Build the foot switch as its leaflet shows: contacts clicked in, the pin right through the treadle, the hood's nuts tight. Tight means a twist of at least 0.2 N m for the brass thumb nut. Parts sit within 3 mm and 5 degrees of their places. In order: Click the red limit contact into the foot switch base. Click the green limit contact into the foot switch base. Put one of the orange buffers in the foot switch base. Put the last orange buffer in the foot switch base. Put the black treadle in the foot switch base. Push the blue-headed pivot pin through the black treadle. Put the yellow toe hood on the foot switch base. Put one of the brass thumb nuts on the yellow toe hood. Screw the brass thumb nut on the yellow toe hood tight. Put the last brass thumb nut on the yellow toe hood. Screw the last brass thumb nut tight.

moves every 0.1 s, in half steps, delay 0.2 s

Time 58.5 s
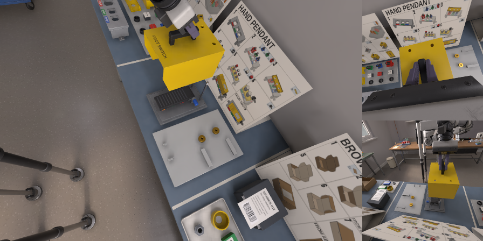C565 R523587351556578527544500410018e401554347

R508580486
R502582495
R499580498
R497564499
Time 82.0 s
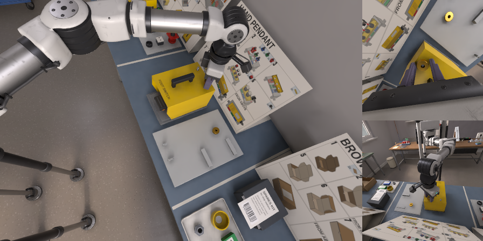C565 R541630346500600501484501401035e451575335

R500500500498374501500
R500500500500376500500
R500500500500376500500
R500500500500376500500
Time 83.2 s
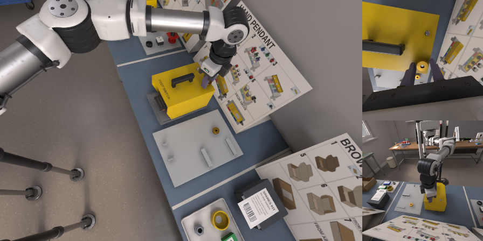C565 R541630346500600501554499584035e451573335

hold
hold
hold
hold
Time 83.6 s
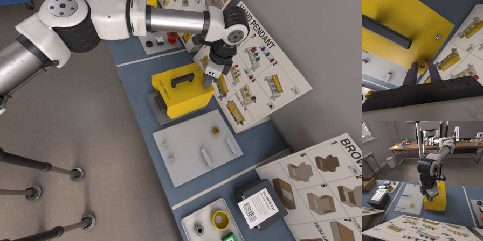C565 R541630346500600501539499592027e451573335

hold
R500500500500550500500
R500500500500598500500
R500500500500622500500
R500500500500624500500
R500500500500626500500
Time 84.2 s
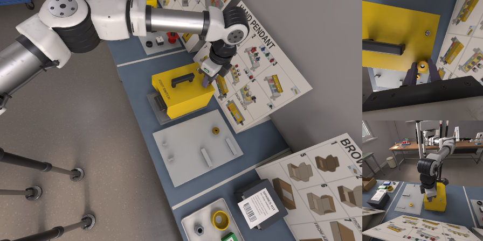C565 R541630346500600501582500558027e451574335

R500500500500626500500
R500500500500624500500
R500500500500624500500
R500500500502624499500
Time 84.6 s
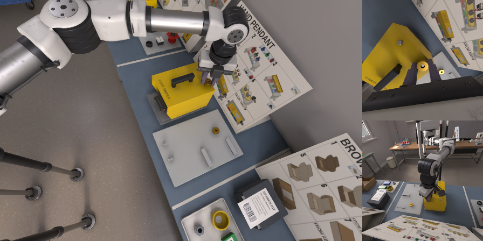C565 R541631346500600501596500472027e451574335

R500500500502626499500
R500500500500626500500
R498500501501624502500
R498500501502624499500
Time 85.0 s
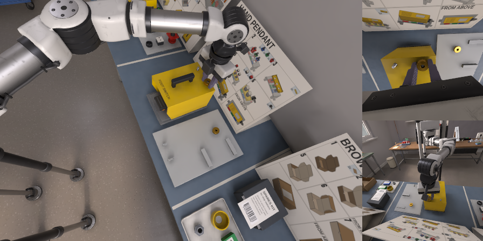C565 R542631346500600501549501413027e451575335

R498500501502624499500
R498500501503624501500
R500500500503626501500
R500500500502626499500
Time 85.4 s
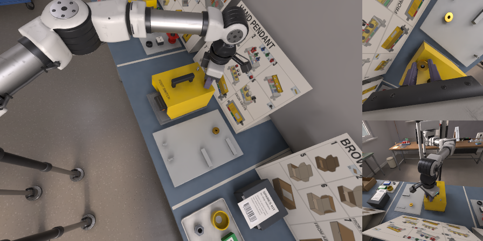C565 R542631345500600500453500412027e451575335

R498500501502624499500
R499500503502624499500
R499500503502624499500
R501500502502624499500
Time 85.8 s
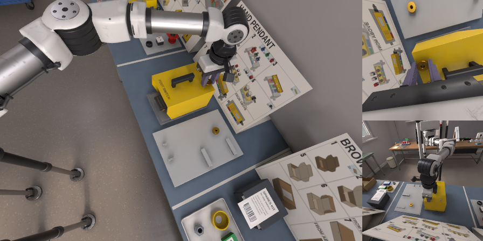C565 R541631345500600501402500482027e451576335

R501500502502626499500
R501500502502626499500
R501500502502620499510
R501500502500600500508
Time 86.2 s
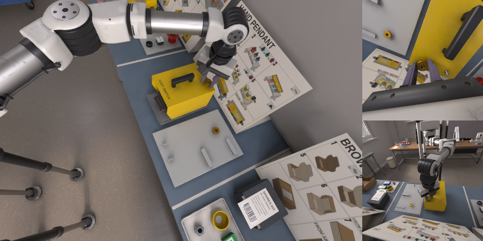C565 R541631345500600501418499557027e452576335

R501500502500572500500
R501500502502540499500
hold
hold
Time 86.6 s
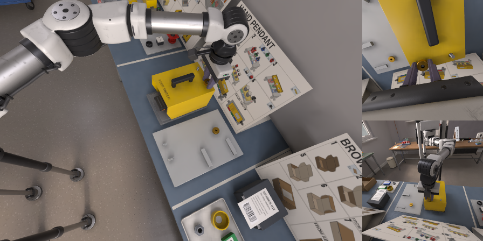C565 R541631346500600501468499595034e452576335

hold
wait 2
R499500498500450500500
R499500498498400501500
R500500500498378501500
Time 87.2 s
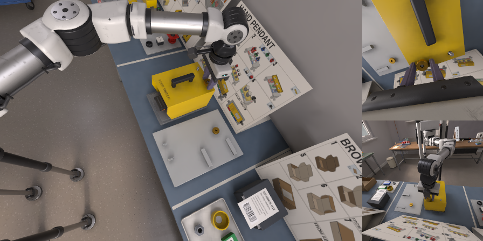C565 R542631346500600501470499595035e451576335

R501500502500376500500
R500500500500376500500
R500500500499376498500
R500500500499376498500e499506503
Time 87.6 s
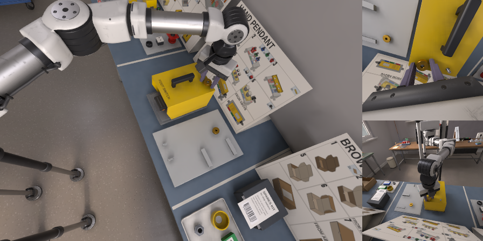C565 R541631346499600501407499537035e452576335

R500500500500374500500
R500500500498374501500
R500500500500376500500
R500500500500376500500
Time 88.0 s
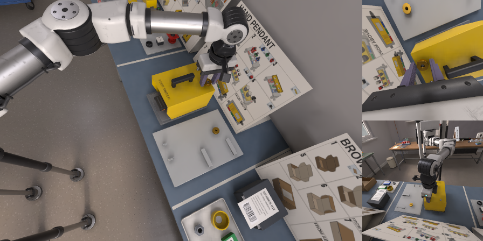C565 R541631346500600501408500460035e451576335

R500500500500376500500
R500500500499376498500
R499500498499376498500
R500500500500374500500
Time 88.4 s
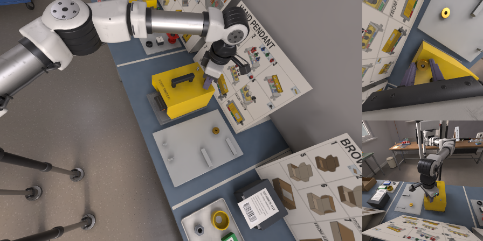C565 R541631346499600501484501401035e451575335

R500500500500374500500
R500500500500376500500
R500500500500376500500e500506500
R500500500500376500500
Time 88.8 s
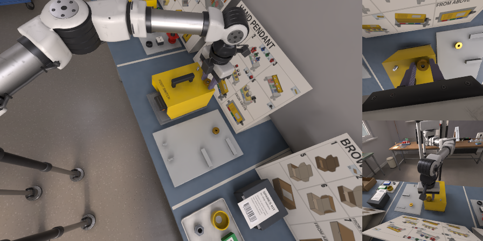C565 R541631346500600501567501426035e451574335

R500500500499376498500
R500500500499374498500
R500500500498374501500
R500500500498376501500
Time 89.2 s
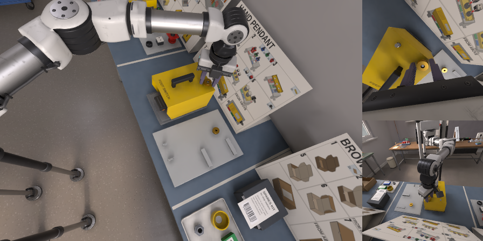C565 R541631346500600501600500505035e451575335

R500500500500380500465
R500500500500400500500
R500500500500426500500
R500500500500460500500
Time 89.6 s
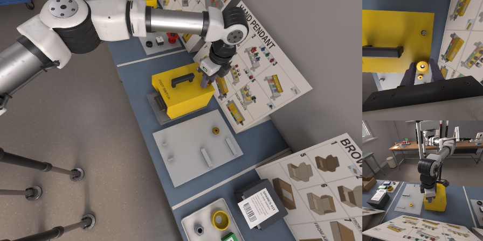C565 R541631346500600501568499574035e451574335

hold
hold
R500500500500500500500
hold
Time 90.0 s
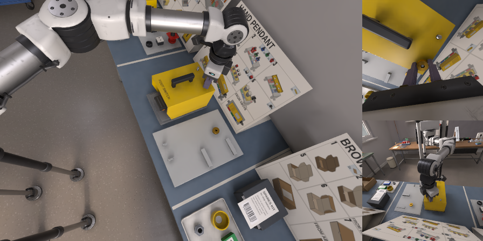C565 R541631346500600501538499592027e451574335

hold
R500500500500550500500
R500500500500600500500
R500500500500622500500
R500500500500624500500
R500500500500624500500
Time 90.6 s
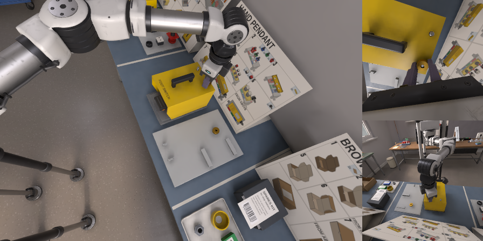C565 R541631346500600501567499574027e451574335

R500500500502626499500
R500500500502626499500
R500500500502624499500
R500500500500624500500
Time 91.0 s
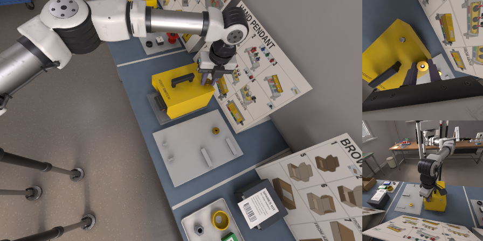C565 R541631346500600501599500483027e451575335

R500500500500624500500
R500500500500626500500
R500500500502626499500
R500500500502624499500
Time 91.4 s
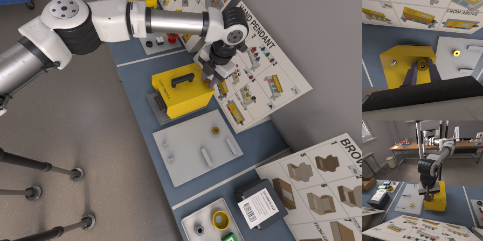C565 R541631346500600501549501413027e451575335

R500500500502624499500
R500500500503624501500
R500500500503626501500
R500500500502626499500
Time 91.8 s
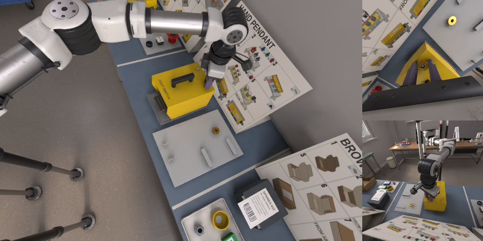C565 R541631346500600500463500407027e451576335

R500500500502624499500
R500500500502624499500
R500500500502626499500
R500500500502626499500
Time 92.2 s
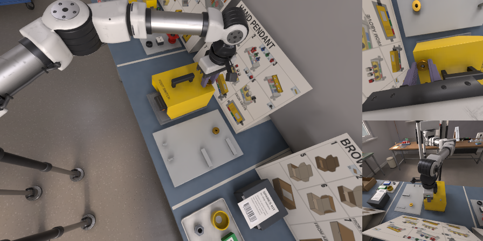C565 R541631346500600500408500460027e451576335

R500500500502624499500
R500500500500624500500
R500500500500620500510
R500500500500600500508
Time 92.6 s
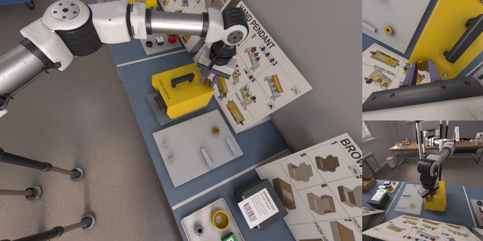C565 R541631346500600501417499556027e452576335

R500500500500574500500
R500500500500542500500
hold
hold
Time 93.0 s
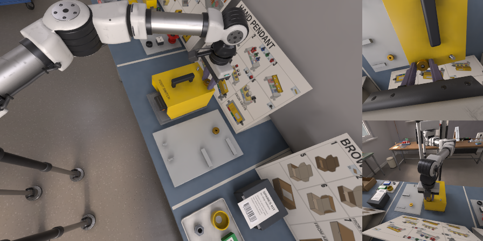C565 R541631345500600501464499593037e452577335

hold
hold
hold
R500500500500452500500
R500500500500402500500
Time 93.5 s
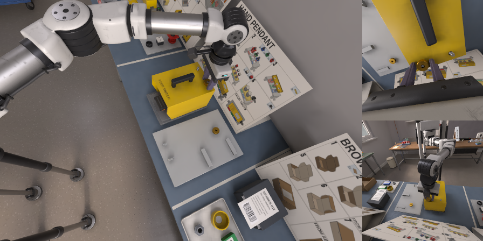C565 R541631345500600501471499596035e452577335

R500500500500378500500
R501500502500378500500
R500500500500378500500
R500500500500378500500
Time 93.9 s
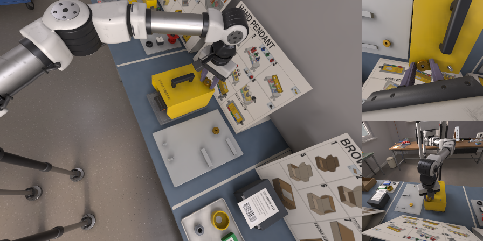C565 R541631346500600501412499548035e452576335

R500500500499376498500e499504503
R500500500499376498500
R500500500500378500500
R500498500500378500500
